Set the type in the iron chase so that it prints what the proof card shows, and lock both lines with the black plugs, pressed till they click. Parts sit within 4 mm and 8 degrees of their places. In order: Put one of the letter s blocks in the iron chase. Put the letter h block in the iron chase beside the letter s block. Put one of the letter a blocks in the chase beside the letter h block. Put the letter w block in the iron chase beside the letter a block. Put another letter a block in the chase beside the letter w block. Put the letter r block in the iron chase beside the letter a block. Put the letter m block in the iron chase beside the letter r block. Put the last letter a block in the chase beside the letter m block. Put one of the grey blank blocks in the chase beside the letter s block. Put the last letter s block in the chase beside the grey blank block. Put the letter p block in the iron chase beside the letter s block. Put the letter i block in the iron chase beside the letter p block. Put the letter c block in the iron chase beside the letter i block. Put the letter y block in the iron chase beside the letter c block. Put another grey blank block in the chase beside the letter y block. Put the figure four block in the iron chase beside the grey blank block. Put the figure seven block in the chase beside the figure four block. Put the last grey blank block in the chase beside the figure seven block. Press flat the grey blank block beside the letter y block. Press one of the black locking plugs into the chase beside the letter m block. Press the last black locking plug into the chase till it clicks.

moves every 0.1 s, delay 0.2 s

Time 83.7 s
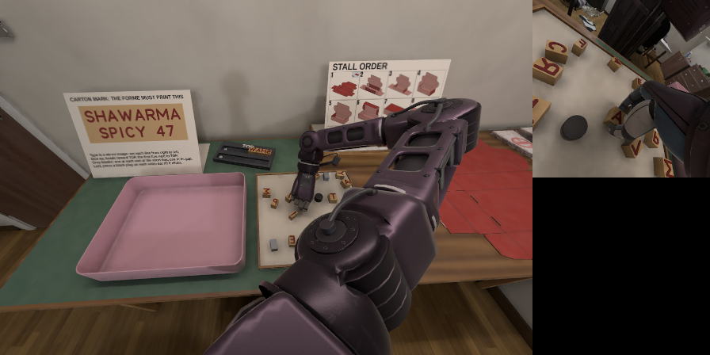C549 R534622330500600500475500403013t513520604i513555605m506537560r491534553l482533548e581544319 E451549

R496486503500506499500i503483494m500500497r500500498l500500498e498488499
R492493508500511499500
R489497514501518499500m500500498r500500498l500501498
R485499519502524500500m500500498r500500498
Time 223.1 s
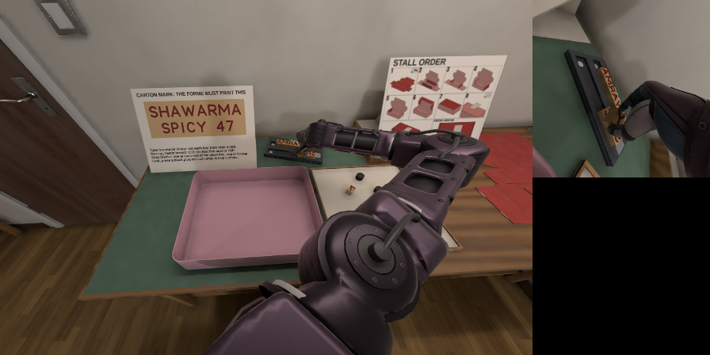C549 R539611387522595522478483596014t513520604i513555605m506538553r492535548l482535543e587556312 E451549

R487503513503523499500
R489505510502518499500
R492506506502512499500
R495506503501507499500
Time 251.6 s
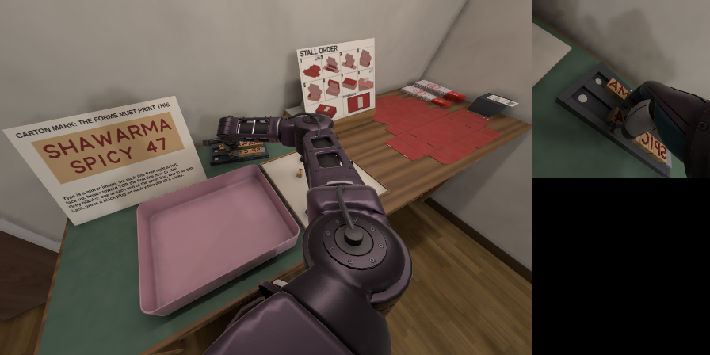C549 R466622392500600500480500598013t513522604i513557606m505538553r492536547l482535543e532563341 E451549

Rt500497500i500503500
R500498499t500495500i500505500
R500496499t500490500i500510500m500499504r500500501l500498502
R501485499t500493500i500508500m500500505r500498506l501498503
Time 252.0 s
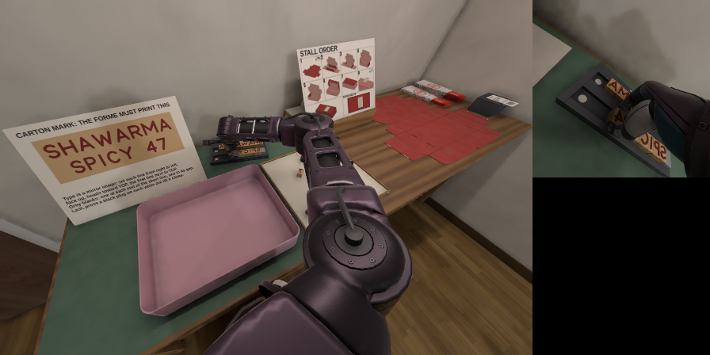C549 R466621392500600500480500598017t513519605i513559606m505538553r492536547l482535543e532563341 E451549

R501475498t500496500i500504500m500500506r500498505l500498505
R503476497m500500505r500499502
R507483496500502500500m500499504r500500502l500500503
R518490493499505501500m500499503
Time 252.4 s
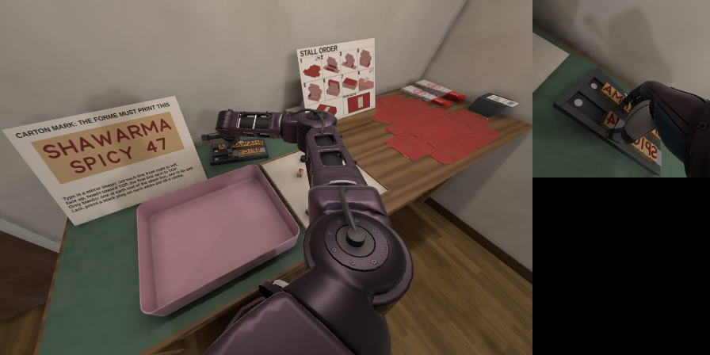C549 R467614392499600500480500598028t513512605i513567606m505537559r492534552l482533548e534560341 E451549

R530493489499507503500m500500502e533491495
R546491483499511505500r500500502l500500501
R558486478500514507500
R567481474500516508500
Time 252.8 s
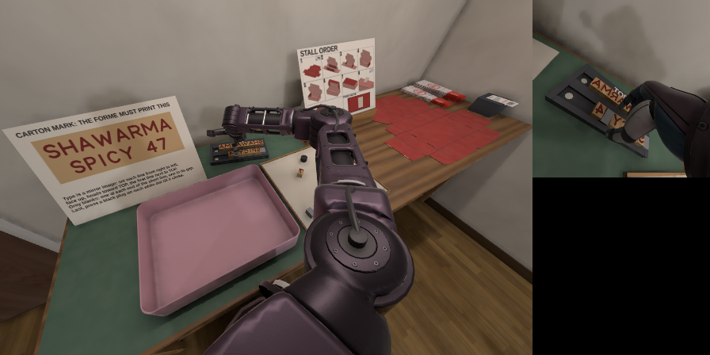C549 R475611389497600499487500599027t513512605i513567606m505536562r492534554l482533549e541558340 E451549

R573481472500518508500
R574498473500519508500
R574518474500518508500
R567523475500516507500e547487459
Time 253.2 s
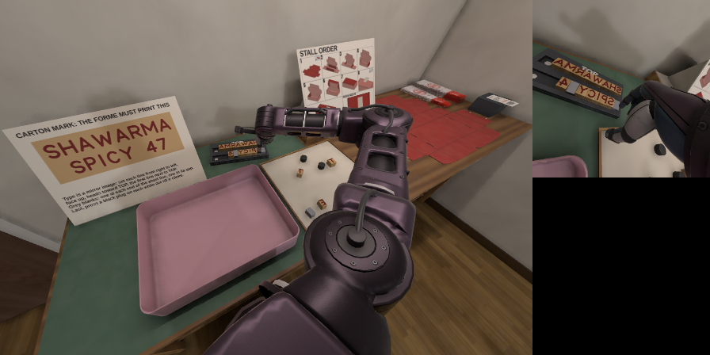C549 R505605378484599503514499599027t513512605i513567606m505537562r492534555l482533550e571552328 E451549

R561516475501515506500e541487458
R549507479501513505500
R538502485501510504500
R525501491500506502500
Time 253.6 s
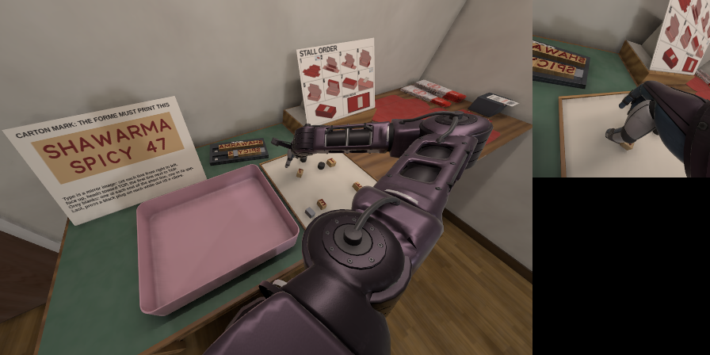C549 R529612370476597509534500594027t513512605i513567606m505537562r492534555l482533550e587547312 E451549

R514501494500503501500
R506502497
R502501499500501500500
hold
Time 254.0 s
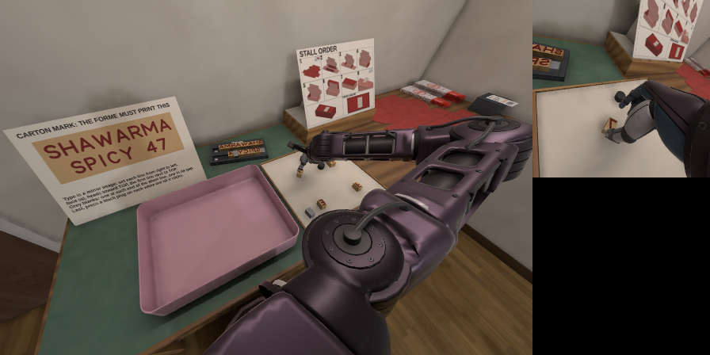C549 R536613367474596510539500592027t513512605i513567606m505537562r492534555l482533550e591545307 E451549

hold
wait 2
R498500500
hold
R498500500
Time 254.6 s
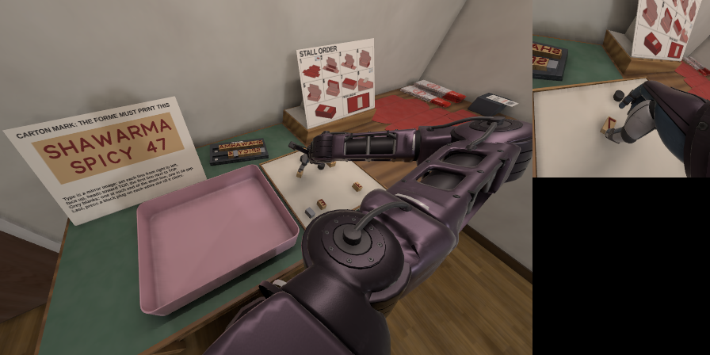C549 R537613367475596510540500592027t513512605i513567606m505537562r492534555l482533550e591545306 E451549

hold
hold
R498512500
R498524501500499500500
R498526501
